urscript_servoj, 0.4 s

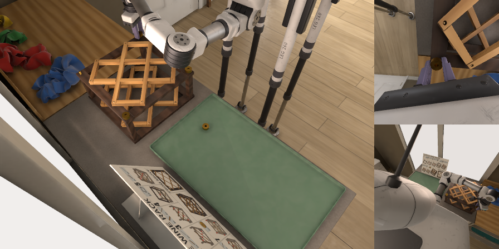R joints -8 98 78 115 78 97 143, 519 -333 174, 0 0 -100, 95 32 0, 25. Torso joints 686. Base. Camera 1024 527 934, -35 -41 -84, -72 70 -4
servoj([-0.1443, 1.7094, 1.3597, 2.0009, 1.3561, 1.6984, 2.4982])
rq_move(197)
set_torso([0.686])
set_base([0.000, 0.000, 0.0000])

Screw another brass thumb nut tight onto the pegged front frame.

servoj([-0.1396, 1.6880, 1.3486, 2.0016, 1.3690, 1.7218, 2.8087])
rq_move(162)
